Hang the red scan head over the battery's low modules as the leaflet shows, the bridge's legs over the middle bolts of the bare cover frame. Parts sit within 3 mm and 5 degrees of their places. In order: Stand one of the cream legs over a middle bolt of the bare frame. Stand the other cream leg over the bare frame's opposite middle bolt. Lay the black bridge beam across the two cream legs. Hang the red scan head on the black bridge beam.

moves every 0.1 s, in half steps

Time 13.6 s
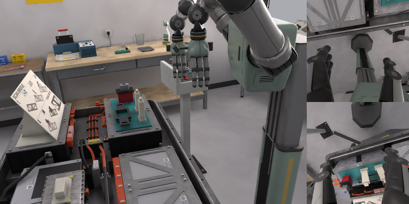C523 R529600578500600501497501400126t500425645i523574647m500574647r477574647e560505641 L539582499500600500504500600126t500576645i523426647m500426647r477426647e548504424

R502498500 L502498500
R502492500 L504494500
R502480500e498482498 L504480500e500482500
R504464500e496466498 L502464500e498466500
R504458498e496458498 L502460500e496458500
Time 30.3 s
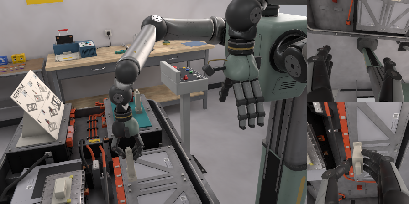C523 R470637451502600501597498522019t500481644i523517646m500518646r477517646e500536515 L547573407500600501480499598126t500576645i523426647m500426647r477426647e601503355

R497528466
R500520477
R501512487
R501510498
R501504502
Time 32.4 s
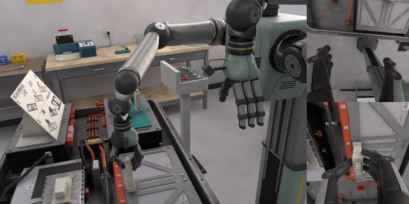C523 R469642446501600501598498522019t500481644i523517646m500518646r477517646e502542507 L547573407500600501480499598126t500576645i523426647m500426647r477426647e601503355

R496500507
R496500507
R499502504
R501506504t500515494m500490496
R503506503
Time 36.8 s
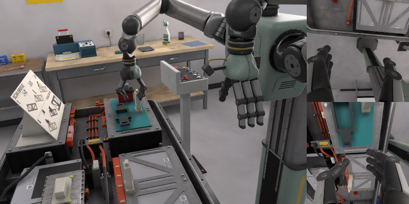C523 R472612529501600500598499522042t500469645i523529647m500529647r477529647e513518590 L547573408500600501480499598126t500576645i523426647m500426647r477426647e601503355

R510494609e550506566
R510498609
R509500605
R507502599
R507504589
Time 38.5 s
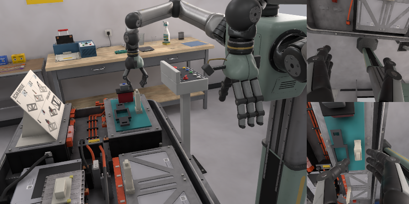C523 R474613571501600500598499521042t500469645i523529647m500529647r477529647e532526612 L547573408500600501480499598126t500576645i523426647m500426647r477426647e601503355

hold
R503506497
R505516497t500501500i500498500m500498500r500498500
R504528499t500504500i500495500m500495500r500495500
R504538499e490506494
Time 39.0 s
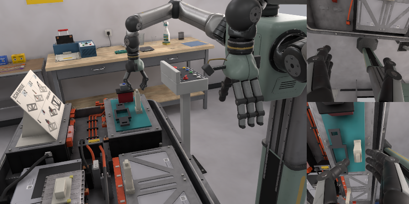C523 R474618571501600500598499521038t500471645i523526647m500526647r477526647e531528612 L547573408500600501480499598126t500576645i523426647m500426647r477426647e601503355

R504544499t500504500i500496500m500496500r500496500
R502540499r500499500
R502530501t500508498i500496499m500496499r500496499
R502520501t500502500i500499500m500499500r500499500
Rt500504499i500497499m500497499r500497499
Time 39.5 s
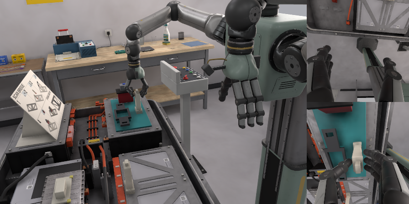C523 R474626571501600500598499521028t500477644i523522646m500522646r477523646e529530612 L547573408500600501480499598126t500576645i523426647m500426647r477426647e601503355

R504502499t500498501i500501500m500501500r500501500
Rt500500501i500499500m500499500r500499500
Rt500503501i500496501m500496501r500497501
hold
Rt500505500i500496500m500495500r500496500
Rt500505500i500495500m500494500r500495500
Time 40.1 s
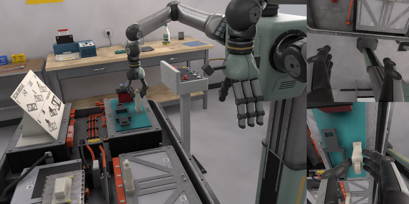C523 R475627571501600500598499521022t500479645i523519647m500519647r477519647e529531612 L547573408500600501480499598126t500576645i523426647m500426647r477426647e601503355

Rt500501500i500498500m500498500r500498500
Rt500506498i500496499m500496499r500497499
R502498499t500513495i500493497m500493497r500495498
Rt500518492i500491496m500491496r500492497
Rt500517493
Rt500517493i500491497m500490496r500492497
hold
Rm500490497
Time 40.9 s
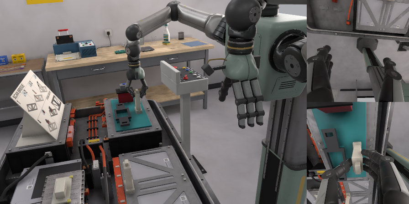C523 R474627571501600500598499521019t500481644i523517646m500517646r477517646e529531612 L547573408500600501480499598126t500576645i523426647m500426647r477426647e601503355

hold
R502490499
R502482499
R505474495
R509470485
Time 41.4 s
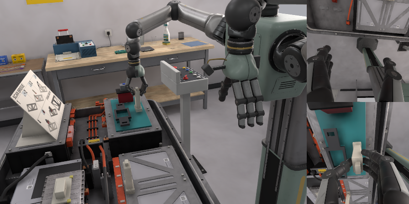C523 R475624570501600500598499521019t500481644i523517646m500517647r477517646e530530612 L547573408500600501480499598126t500576645i523426647m500426647r477426647e601503355

R513468472
R518470458
R524474442e485478481
R527476429e479474474
R532484417e471476468
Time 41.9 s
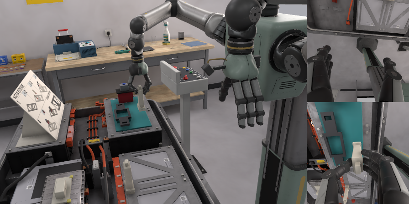C523 R480616556501600501598499521019t500481644i523517646m500517647r477517646e528525609 L547573408500600501480499598126t500576645i523426647m500426647r477426647e601503355

R538492407e465478460
R541498403e458480451
R540498401e457480447
R541498403e456480441
R541498403e456482435
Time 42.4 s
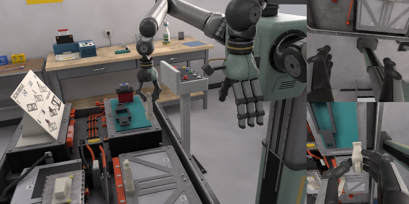C523 R491616529500600501598499521019t500481644i523517646m500517647r477517646e517519595 L547573408500600501480499598126t500576645i523426647m500426647r477426647e601503355

R540500401e454484427
R538502401498500499500e457486420
R540504401
R541508403
R539514405
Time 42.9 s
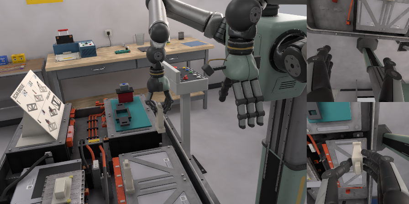C523 R502618502501600501598499521019t500481644i523517646m500517647r477517646e505516572 L547573408500600501480499598126t500576645i523426647m500426647r477426647e601503355

R538520407
R538526407e473510397
R538532407
R535536412
R534538415
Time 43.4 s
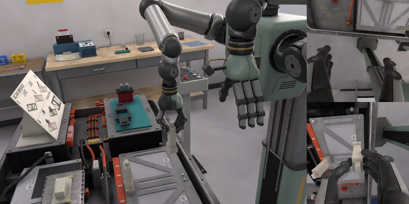C523 R512627477501600501598499521019t500481644i523517646m500517647r477517646e499520544 L547573407500600501480499598126t500576645i523426647m500426647r477426647e601503355

R533538421
R530540426
R526540440e505530424
R521538453
R516528467
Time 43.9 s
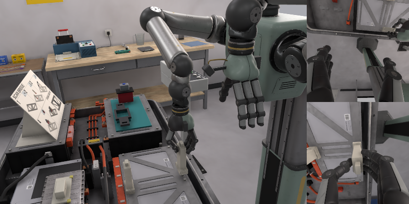C523 R519639459501600501598499521019t500481644i523517646m500517647r477517646e499529522 L547573407500600501480499598126t500576645i523426647m500426647r477426647e601503355

R511518479500500500500
R506514490
R503510497
hold
R502500501
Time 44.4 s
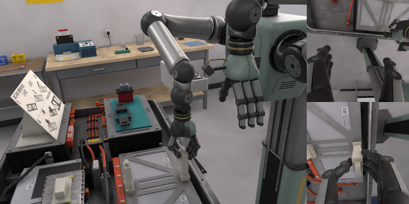C523 R519642457501600501598499521019t500481644i523517646m500517647r477517646e500532517 L547573408500600501480499598126t500576645i523426647m500426647r477426647e601503355

hold
hold
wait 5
R502496506
hold
R501498504
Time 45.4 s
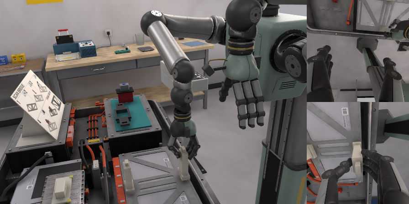C523 R519642457501600501598499521019t500481644i523517646m500517647r477517646e500532518 L547573407500600501480499598126t500576645i523426647m500426647r477426647e601503355

hold
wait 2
R502500501
R502502501
R502504501
R502506501
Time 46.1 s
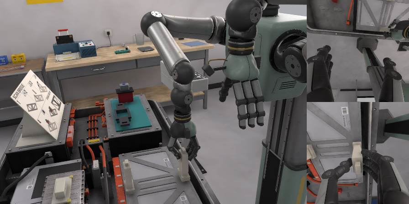C523 R519643457501600501598499521019t500481644i523517646m500517647r477517646e500533517 L547573408500600501480499598126t500576645i523426647m500426647r477426647e601503355

R503508503
R503506503
R501506504
R501506502
hold
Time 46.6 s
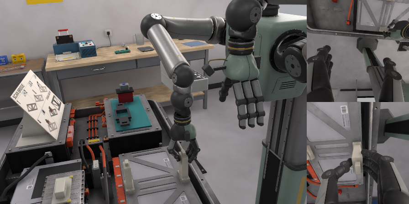C523 R519645457501600501598499521019t500481644i523517646m500517647r477517646e499535517 L547573408500600501480499598126t500576645i523426647m500426647r477426647e601503355

R503498503
R503498503
hold
Rt500513495i500493498m500492497r500494498
Rt500504498i500498499m500497499r500498499
Rt500499500i500501500m500501500r500501500
hold
R503500503i500501500m500501500r500501500
Rt500499500i500501500m500501500r500501500
Rt500497500i500503500m500503500r500503500
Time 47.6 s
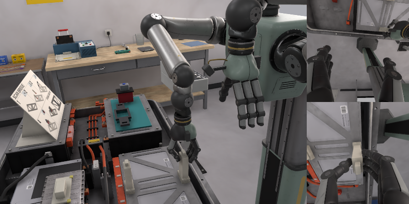C523 R520645457501600501598499521023t500478645i523519647m500519647r477519646e499535517 L547573408500600501480499598126t500576645i523426647m500426647r477426647e601503355

Rt500494500i500506500m500506500r500505500
Ri500505500r500505500
R501498502
Rt500499500
hold
Rt500501500
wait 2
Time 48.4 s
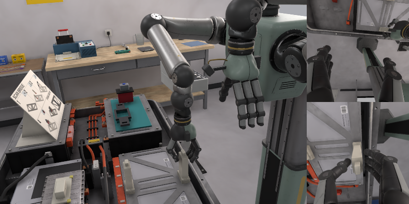C523 R519645457501600501598499521033t500474645i523524647m500525647r477524646e499535517 L547573408500600501480499598126t500576645i523426647m500426647r477426647e601503355

R503486503t500497500i500504500m500504500r500504500
R503470503t500496500i500505500r500505500
R501448502t500496500
R499428504t500499500i500501500m500501500r500501500
R494426516t500496500i500503500m500503500r500503500
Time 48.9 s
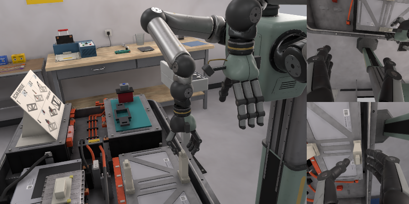C523 R519635457501600501598499521040t500470645i523528647m500528647r477528646e500528520 L547573407500600501480499598126t500576645i523426647m500426647r477426647e601503355

R484440533t500493500i500506500m500506500r500506500e503454543
R469466556t500490500i500510500m500510500r500510500
R454488576t500488500i500511500m500511500r500511500
R446500588t500488500i500512500m500512500r500512500
R445504591t500487500i500512500m500512500r500512500
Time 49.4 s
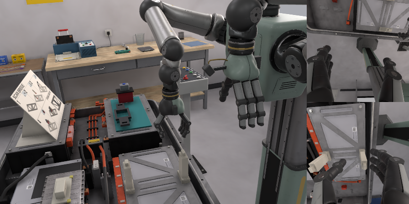C523 R509627473501600501598499521063t500459645i523540647m500540647r477540647e499522538 L547573408500600501480499598126t500576645i523426647m500426647r477426647e601503356

R445504591t500487500i500512500m500512500r500512500
R447504590t500487500i500512500m500512500r500512500e507496583
R447504590r500509500e510496580
R449504590e512504579
R446506593501500502500e516504577
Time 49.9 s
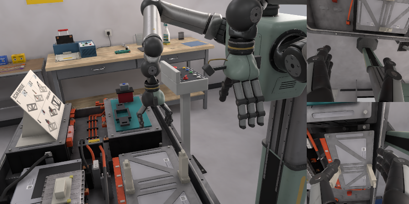C523 R494628497501600500598499521093t500444645i523555647m500555647r477555647e500522562 L547573408500600501480499598126t500576645i523426647m500426647r477426647e601503355

R444506593e520502567
R444506593
R447506590
R447508590t500499500
R447510590e519526557
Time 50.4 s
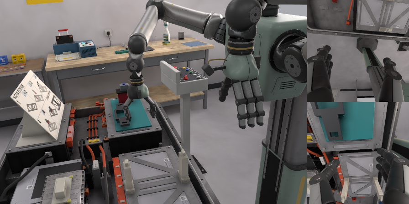C523 R479630519501600500598499522094t500443645i523555647m500555647r477556647e506524580 L547573408500600501480499598126t500576645i523426647m500426647r477426647e601503355

R447512590e517530551
R447514590
R448516588e512526532
R448516586e509534529
R453516580e507524519
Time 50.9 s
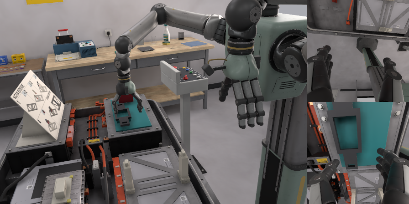C523 R462635545501600500598499522095t500443645i523555647m500555647r477556647e510532592 L547573408500600501480499598126t500576645i523426647m500426647r477426647e601503355

R460516570
R471510549
R485506529
R495502512
hold
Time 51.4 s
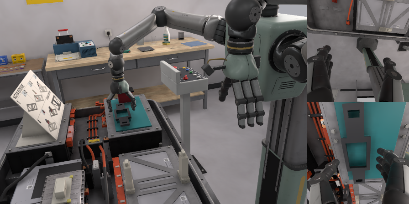C523 R455638557501600500598499522095t500443645i523555647m500555647r477556647e510534593 L547573408500600501480499598126t500576645i523426647m500426647r477426647e601503355

R502498499
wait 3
R501498498
R503498495
hold
hold
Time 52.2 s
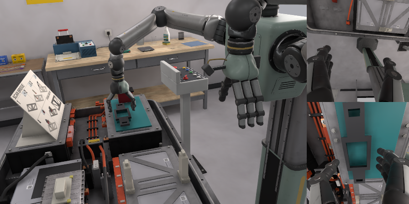C523 R455638556501600501598499522095t500443645i523555647m500555647r477556647e510534593 L547573408500600501480499598126t500576645i523426647m500426647r477426647e601503355

hold
R501512502
R501524504t500502500i500499500r500499500
R501530504500502500500t500505500i500496500m500497500r500495500
R502528501
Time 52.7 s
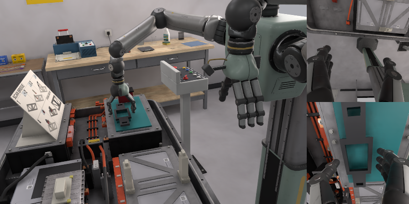C523 R454643557501600501598499521093t500444645i523554647m500555647r477555647e509537592 L547573408500600501480499598126t500576645i523426647m500426647r477426647e601503355

R502516499i500496500
Rt500499500i500501500m500501500r500499500
Rt500503500i500498500m500499500r500498500
Rt500499500i500499500m500500499r500499500
Rt500503500i500495500m500496500r500495500
Rt500505500i500493500m500494500r500495500
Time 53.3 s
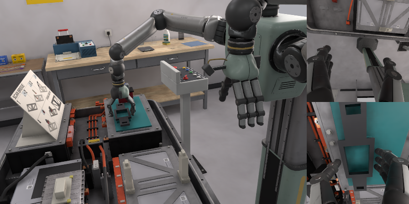C523 R454645557501600500598499521086t500447645i523549647m500551647r477549647e509538592 L547573408500600501480499598126t500576645i523426647m500426647r477426647e601503355

Rt500509500i500496500m500491500r500495500
Rt500509500i500496500m500491500r500495500
Rt500502500i500496500m500496500r500495500
Rt500496500m500501500r500499500
Rt500501500i500499500m500499500r500499500
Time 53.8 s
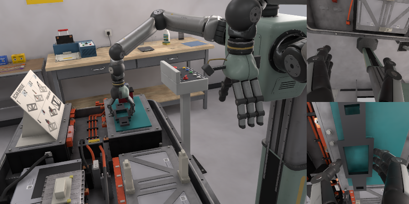C523 R454645557501600500598499521077t500450645i523544647m500545647r477545647e509538592 L547573408500600501480499598126t500576645i523426647m500426647r477426647e601503355

Rt500510500i500497500m500495500r500496500
Rt500518499i500494500m500491500r500492500
Rt500518498i500493499m500491499r500491499
Rt500519498i500490499m500489499r500489499
Rm500488499r500488499
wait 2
R504492499
R504484499
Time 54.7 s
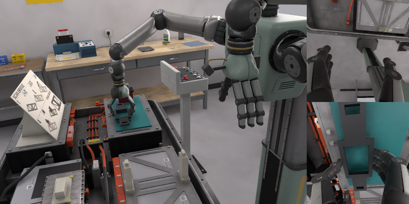C523 R454644556501600500598499521073t500453645i523544647m500544647r477544647e509538592 L547573408500600501480499598126t500576645i523426647m500426647r477426647e601503355

R503472497
R504464493500504500500
R508462483500508500500
R511464472500512500500
R517466461500516500500
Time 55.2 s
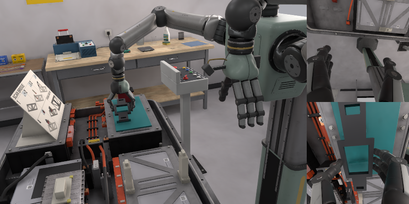C523 R456635552501600500599499513073t500453645i523544647m500544647r477544647e510534593 L547573408500600501480499598126t500576645i523426647m500426647r477426647e601503355

R519466447500522500500
R525474436500526500500
R530484424500530500500
R533490421499534498500
R534488415499536498500
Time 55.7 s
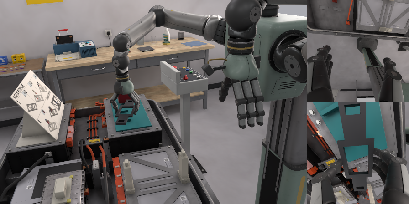C523 R463630533501600500599499485072t500453645i523544647m500544647r477544647e507533587 L547573408500600501480499598126t500576645i523426647m500426647r477426647e601503355

R534490415500536500500e476494455
R535490412500536500500e478478448
R536488414500536500500e477482442
R536488414500536500500e477494442
R534492415498536501500e478500440
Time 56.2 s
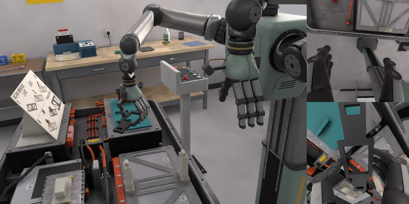C523 R472628509500600501588500453072t500453645i523544647m500544647r477544647e501530573 L547573408500600501480499598126t500576645i523426647m500426647r477426647e601503355

R534494415498536499500e482486432
R532492415499538498500e483486428
R530492418500538500500e485496427
R534498415498536501500
R534498415498536501500
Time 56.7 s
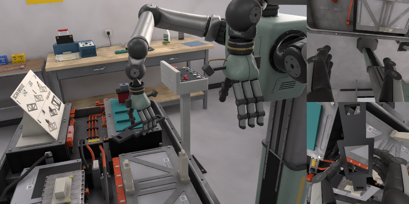C523 R481628485500600500566500425072t500453645i523544647m500544647r477544647e497529554 L547573408500600501480499598126t500576645i523426647m500426647r477426647e601503355

R532496417500536500500e495492419
R530498418500536500500e501488415
R530498418500536500500e502502419
R531500422498536501500e501518425
R528504431498530501500e504516435
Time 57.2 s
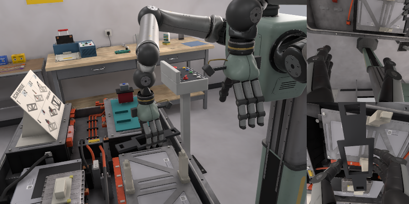C523 R489628463500600500538500407072t500453645i523544647m500544647r477544647e497529533 L547573407500600501480499598126t500576645i523426647m500426647r477426647e601503355

R524508442500526500500e509506438
R518512452500522500500e512498443
R515514463498518501500e509504456
R512514476498512501500
R509512485498508501500
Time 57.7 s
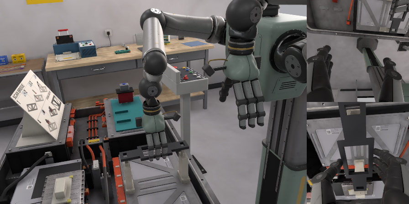C523 R493632451500600500521500402072t500453645i523544647m500544647r477544647e499531520 L547573407500600501480499598126t500576645i523426647m500426647r477426647e601503356

R505512495
R502510501
R503504503501500502500
hold
hold
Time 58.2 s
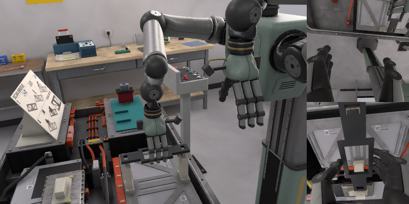C523 R494634451499600500520501402072t500453645i523544647m500544647r477544647e499532519 L547573408500600501480499598126t500576645i523426647m500426647r477426647e601503355

hold
R501498504
hold
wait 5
R502498506
hold
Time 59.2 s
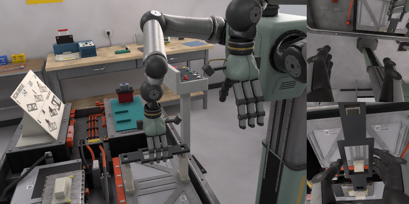C523 R494634451499600500520501402072t500453645i523544647m500544647r477544647e499532519 L547573407500600501480499598126t500576645i523426647m500426647r477426647e601503355

hold
R503496503
hold
R502498501
R504500501
R504504501
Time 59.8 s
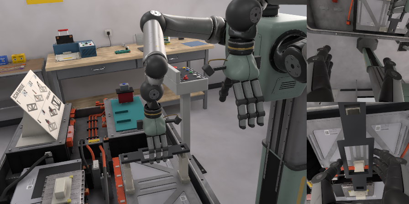C523 R494634451499600500520501402072t500453645i523544647m500544647r477544647e499533519 L547573408500600501480499598126t500576645i523426647m500426647r477426647e601503355

R502506501
R501508502
R503508503
R503506503
R503506503
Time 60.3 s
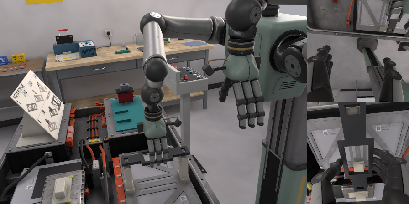C523 R494637451499600500520501402072t500453645i523544647m500544647r477544647e499534518 L547573408500600501480499598126t500576645i523426647m500426647r477426647e601503355

R503508503
R503508503
R501506502
R501506502
R503504503
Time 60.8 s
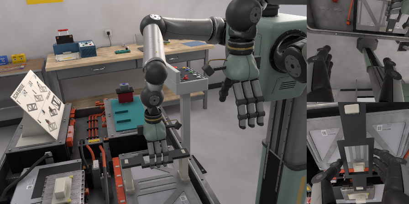C523 R494639451499600500520501402072t500453645i523544647m500544647r477544647e499536518 L547573407500600501480499598126t500576645i523426647m500426647r477426647e601503355

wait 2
Rt500514499i500493500m500492500r500492500
Rt500505500i500498500m500497500r500497500
Rt500499500i500501500m500501500r500501500
hold
Rt500499500i500501500m500501500r500501500
Ri500501500m500501500r500501500
Rt500497500i500503500m500503500r500503500
Rt500494500i500506500m500506500r500506500
hold
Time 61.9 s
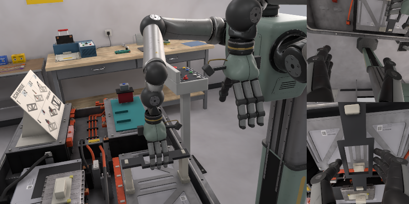C523 R494639451499600500520501402081t500449645i523548647m500548647r477548647e499536518 L547573408500600501480499598126t500576645i523426647m500426647r477426647e601503355

R501500502t500497500
hold
hold
R503498503
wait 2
R502484501m500501500r500501500
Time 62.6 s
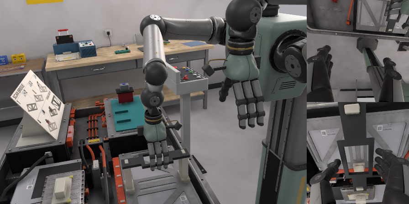C523 R494640451499600500520501402087t500447645i523551647m500551647r477551647e499536518 L547573408500600501480499598126t500576645i523426647m500426647r477426647e601503355

R503468503t500496500i500504500m500504500r500504500
R500450515i500505500m500505500r500505500
R497438530t500503500i500498500m500498500r500498500e501458529
R490448556t500509500i500492500m500493500r500492500e497460552
R481466586t500512500i500488500m500489500r500489500e493472576
